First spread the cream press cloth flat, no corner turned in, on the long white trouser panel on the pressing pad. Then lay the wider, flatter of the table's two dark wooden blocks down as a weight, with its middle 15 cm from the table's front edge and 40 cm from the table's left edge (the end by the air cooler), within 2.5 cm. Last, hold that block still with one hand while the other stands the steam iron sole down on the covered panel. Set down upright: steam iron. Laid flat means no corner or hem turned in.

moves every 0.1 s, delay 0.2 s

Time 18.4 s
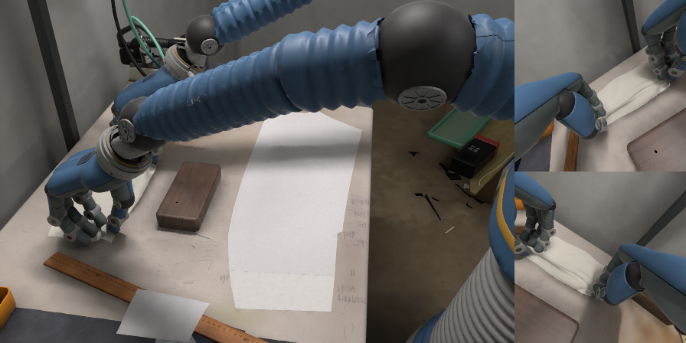C537 R435669493498600493401498510000t525565698i537582700m507599699r478585694e572562514 L425670435500600506596502472007t528440695i537408698m508405698r478408693e545555375

Lr500501500
Lt500498500m500502500
R504501500 L504500500i500502499
R504500500 L504499500
R504499500 L504497500t500497499i500503499r500501500
R505496500 L504494500
R506491500 L505490500
R507485500 L506484500i500502500m500501500
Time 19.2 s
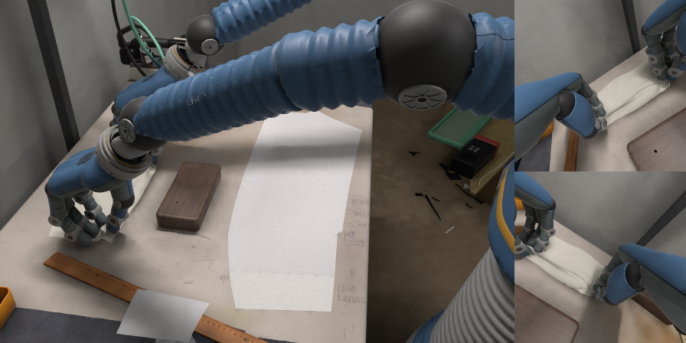C537 R435669493498600493401498510000t525565698i537582700m507599699r478585694e572562514 L425670435500600506596502472005t528439695i537409698m508406698r478409693e546555375

R507480500 L507479500
R508477499 L508477501m500501500
R508478499 L509479500r500501500e498502498
R507483498 L507482501i500502499e498505498
R506488499 L506487500t500498500m500501500
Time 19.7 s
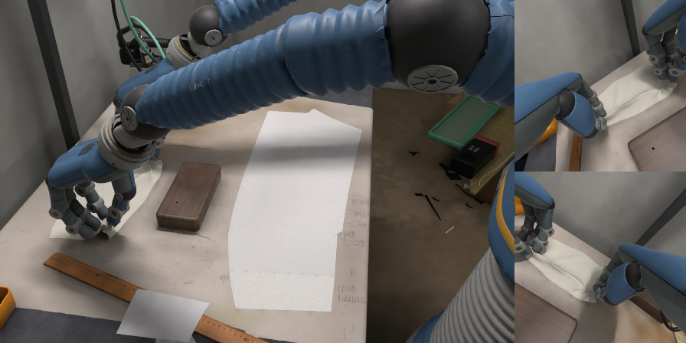C537 R437663493497600493401498511000t524565698i537582700m507599699r478585694e573555514 L427663435500600506596502472002t528437695i537411698m508407698r478409693e547549374

R504492499i500498498 L503491501i500501500
hold
Li500501500m500501500r499501500
Lt499498500i500502500
Ri499495498 Lr500501500
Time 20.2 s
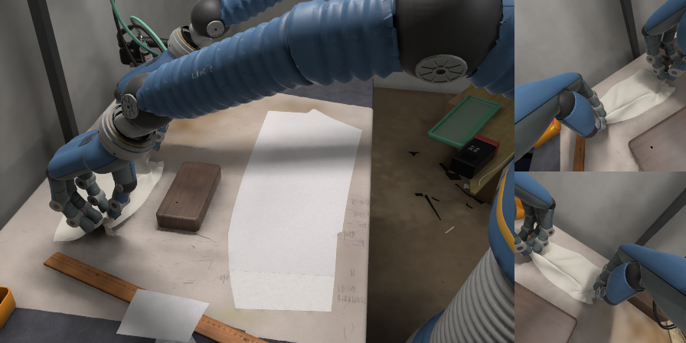C537 R438660492498600493401498511000t525567697i537584700m507599699r478585694e574550514 L428660434500600506596502472000t528436695i537412698m508408698r478410693e548546372

Lm500501500r500501500
Lt500497499i500503499m500502500r500502500
hold
R504497500 L504497502
L504496502
R504496501 L504496502
hold
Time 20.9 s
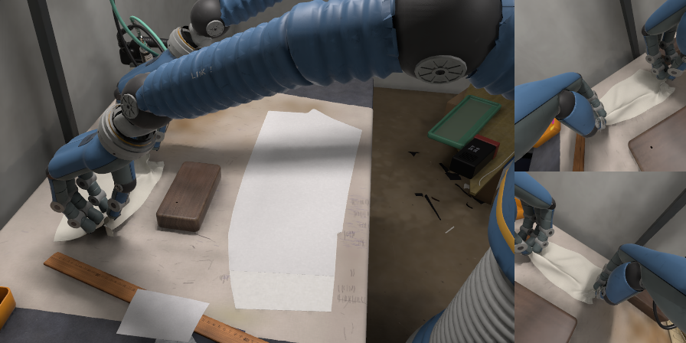C537 R438660492498600493401499511000t524568697i537585700m507599699r478585694e574550514 L428660435500600506596501472000t527435695i537413698m508410698r478413693e548546372

hold
R502498500
hold
hold
hold
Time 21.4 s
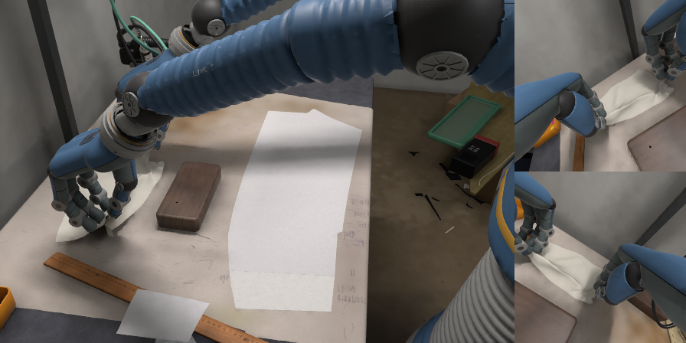C537 R439659493498600493401499511000t524568697i537585700m507599699r478585694e574550514 L429659435500600506596501472000t527435695i537413698m508410698r478413693e548545372

hold
hold
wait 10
R502499499
R500499498501500500500t502498500i500500499m500502500r499505500
R498501496503500500500t502484501i500514500m500507500r499516501
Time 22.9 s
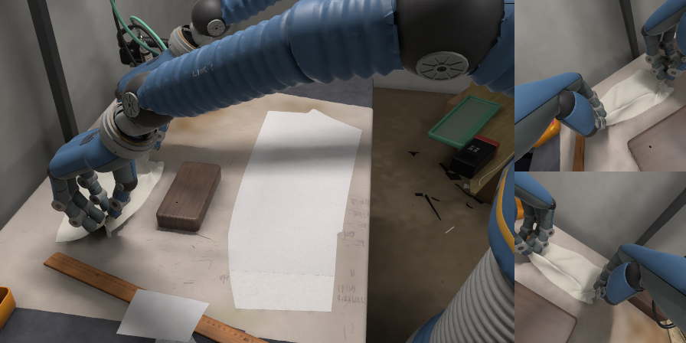C537 R439659492498600493401499511000t524568697i537585700m507599699r478585694e574550514 L429659435500600506596501472000t527435695i537413698m508410698r478413693e548545372

R497502495504500500500t503480501i500525501m500511501r500524501
R497505494504500501500t501474501i500518500m500510500r501515499
R497506495504500501500i500513499m500506500r501512499
R499508496i500506499r500506499
R501512498
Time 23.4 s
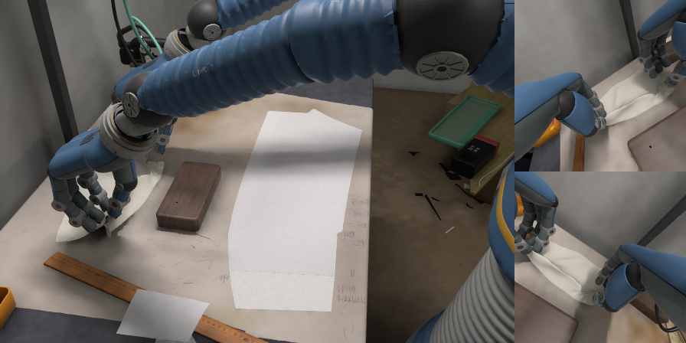C537 R437661491498600496401499511035t527547698i537606700m507610700r478607694e573553511 L429659435500600506596501472000t527435695i537413698m508410698r478413693e548545372

R502512500
R503513500
R503511500
R503509500
R503506500
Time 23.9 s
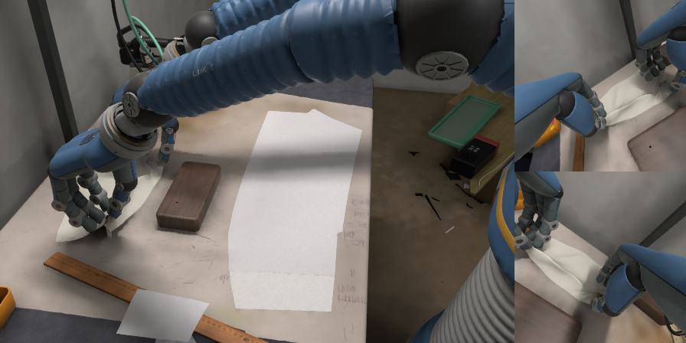C537 R436666490498600498401498511048t526538698i537612699m507612699r478613693e573559509 L429659435500600506596501472000t527435695i537413698m508410698r478413693e548545372

R503504500
hold
hold
hold
hold
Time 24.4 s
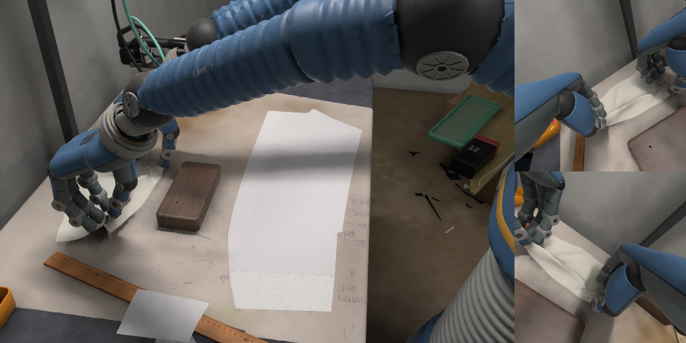C537 R436669490498600498401498510048t526538698i537612699m507612699r478613693e572561508 L429659435500600506596501472000t527435695i537413698m508410698r478413693e548545372

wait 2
Rt500507500i500496500m500495500r500496500
hold
Ri500496500m500495500r500496500
Rt500505500i500496500m500495500r500496500
Rt500505500i500496500m500495500r500496500
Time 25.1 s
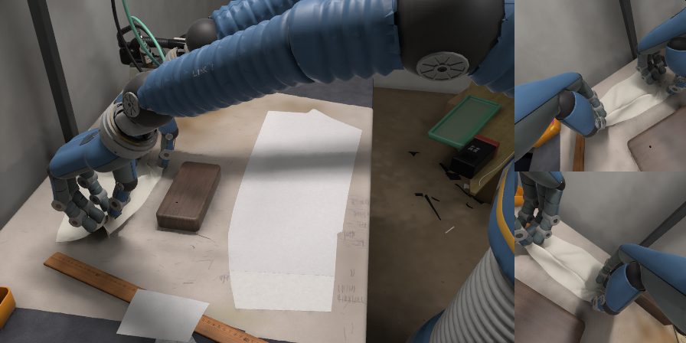C537 R436669490498600498401498510040t526542698i537608699m507608699r478609693e572561508 L429659435500600506596501472000t527435695i537413698m508410698r478413693e548545372

Rt500505500i500496500m500495500r500496500
Rt500505500i500496500m500495500r500496500
Rt500506500i500496500m500495500r500496500
Rt500506499i500496500m500495500r500496500
Rt500506499i500496500m500495500r500496500
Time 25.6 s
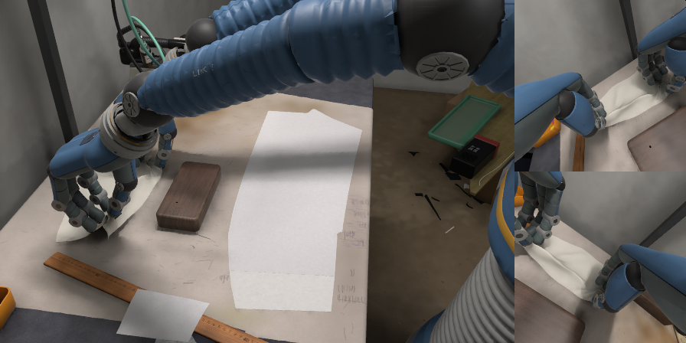C537 R436669490498600498401498510028t526547699i537602699m507600700r478603693e572561508 L429659435500600506596501472000t527435695i537413698m508410698r478413693e548545372

Rt500506500i500496500m500495500r500496500
Rt500504500i500496500m500495500r500496500
Rt500505500i500496500m500495500r500496500
Rt500506500i500495500m500495500r500496500
Ri500495500m500495500r500496500
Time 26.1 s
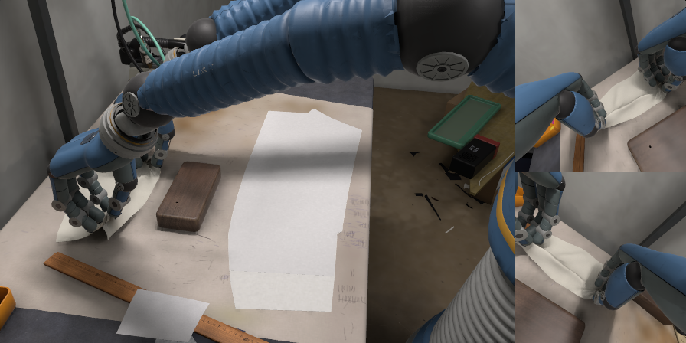C537 R436669490498600498401498510014t526554698i537596700m507592700r478596693e572561508 L429659435500600506596501472000t527435695i537413698m508410698r478413693e548545372

Rt500506500i500495500m500495500r500496500
Rt500507499i500495500m500495500r500496500
Rt500507499i500495500m500494500r500496500
Rt500507500i500494500r500495500
Rt500501499i500493499m500496499r500495500
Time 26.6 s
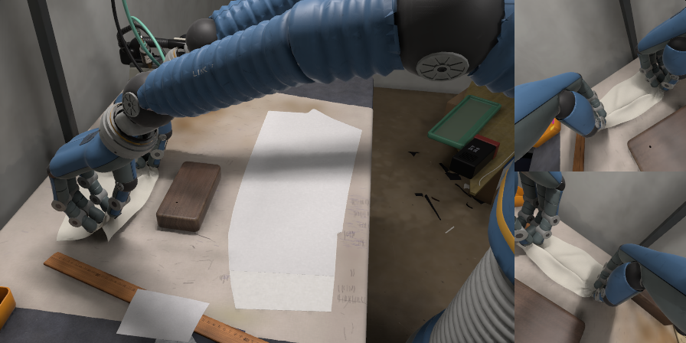C537 R436669490498600498401498510000t527561699i537589700m507585700r478590693e572561508 L429659435500600506596501472000t527434695i537414698m508410698r478413693e548545372

Ri500492499r500495500
Rt500507498i500496499m500496499r500495500
Rt501511498i500496498m500496499
Rt501514497i499496498m500496498 Lt499505503i500499502m499502501r500505500
Lr500502500
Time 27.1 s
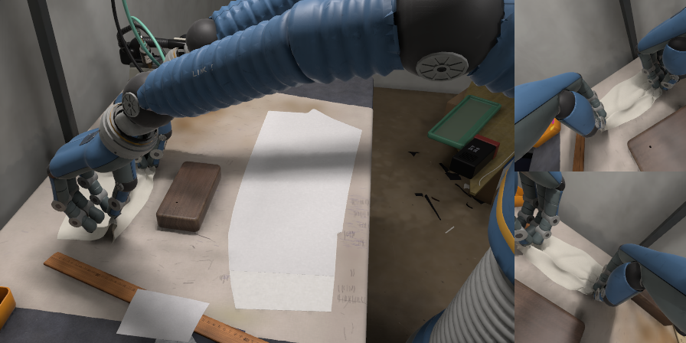C537 R436669490497600498401498510000t526562699i537583700m507581700r478582694e572561508 L429659435500600506596501472000t527434695i537414698m508410698r478413693e548545372

Lt500503503i500502501m500503501
Ri500494498 Lt500498501i500504500m500504500
R503500501 Lt500496500i500503500
R503499501 Lt501496499i500502499m500501500
R503497501 Lt501492497i500505498m500502499
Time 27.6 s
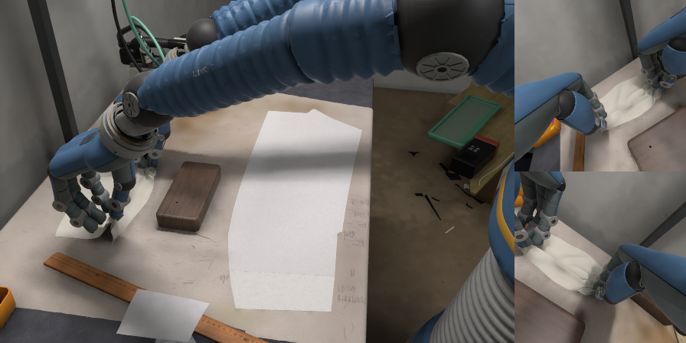C537 R436669490497600498401498510000t526565698i537584700m507580700r478581694e572561508 L429659435500600506596501472000t526437698i537415700m507415699r478415693e548545372

R504495501 Lt501488496i500507497m500503499
R505491500
R507485499 Li499507498
R508480499
R509477498 L503497501
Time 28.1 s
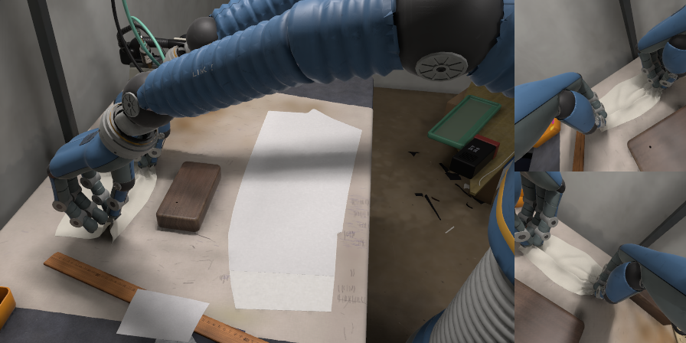C537 R436668490498600498401498511000t526567698i537584700m507579699r478581694e572560508 L429660435500600506596501472000t526434697i538416699m507418698r478415693e548545372

R509479498
R507483498
R506488499
R504493499t501499500i500499499m500505500r500504500
hold
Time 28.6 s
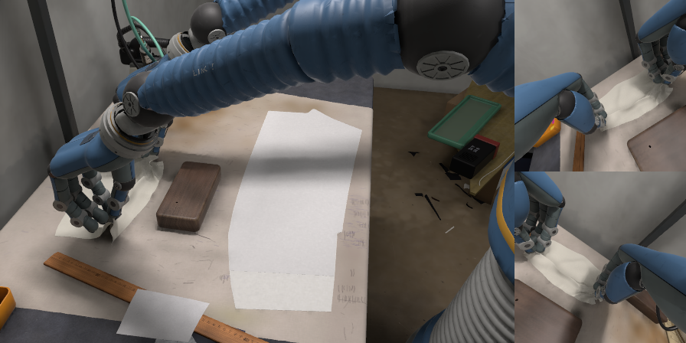C537 R439660489497600499401497511000t526567698i537585700m507579699r478581694e574551507 L429659435500600506596501472000t526434697i537416700m507418698r478415693e548545372

R503497500m500504501
Rt501505498i499496498m501500500 Lr500504500
Rt502507498i499495499
Rt502507498i499495498m500498499
Rt502507498i500494498
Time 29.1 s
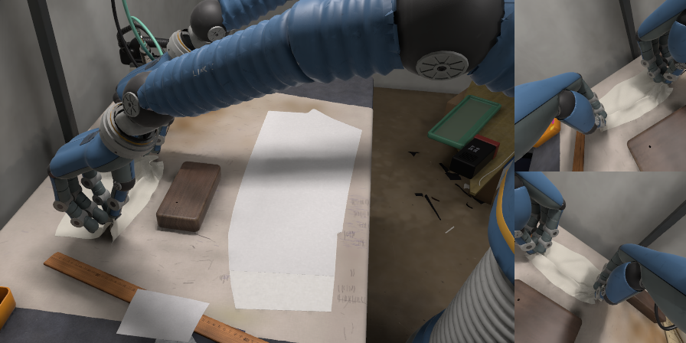C537 R439659489498600499401498510000t525566698i537585700m507584699r478585694e575550507 L429659435500600506596501472000t526434697i537416700m507418698r478417694e548545372

Rt502506498i500496498
Ri500495498
hold
Rt502507498
Ri499494498
hold
hold
hold
Ri500495498
hold
hold
hold
Ri499494498
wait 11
Lr500496500
hold
Lr500501500
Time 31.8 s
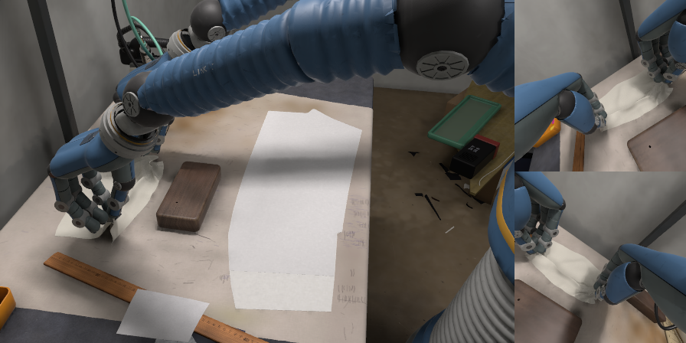C537 R439659489498600498401498510000t525567697i537585700m507583699r478585694e575550507 L429659435500600506596501472000t526434697i537416700m507418698r478419693e548545372

hold
hold
L502498501t502492498i500506498m501500500
L502500501t501500499i500499499m500493501r500493501
L501504501t501513500i500489500m500491500r500484501
